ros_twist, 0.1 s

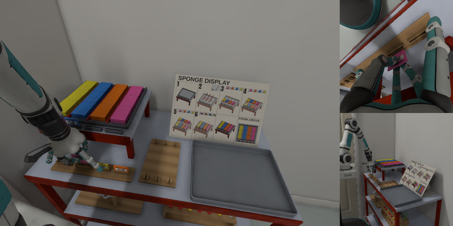R 367 249 74, 15 2 -99, 98 15 15, 2, tips 0 -6 145, 96 -31 142, 6 8 147, -6 8 148, -97 -32 142. Base. Camera 99 -156 596, 76 20 -62, 29 -96 5

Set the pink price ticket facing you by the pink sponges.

twist: {linear: {x: 0.000, y: -0.031, z: 0.142}, angular: {x: 0.00, y: 0.00, z: 0.00}}
gripper: {position: 0.000}
thumb: {thumb_x: 0.000, thumb_y: 0.000, thumb_z: 0.000}
index: {index_x: 0.000, index_y: 0.000, index_z: 0.000}
middle: {middle_x: 0.000, middle_y: 0.000, middle_z: 0.000}
ring: {ring_x: 0.000, ring_y: 0.000, ring_z: 0.000}
little: {little_x: 0.000, little_y: 0.000, little_z: 0.000}
cmd_vel: {linear: {x: 0.000, y: 0.000}, angular: {z: 0.00}}
